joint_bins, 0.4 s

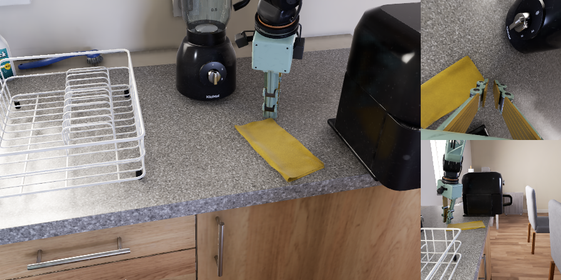R joints -34 54 75 12 38 53, 857 614 947, 13 24 -96, 45 85 27, 16. Torso joints 165. Camera 495 -264 1504, 19 80 -58, 97 -22 1

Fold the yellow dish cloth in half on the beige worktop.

130 119 116 110 164 141 106 128
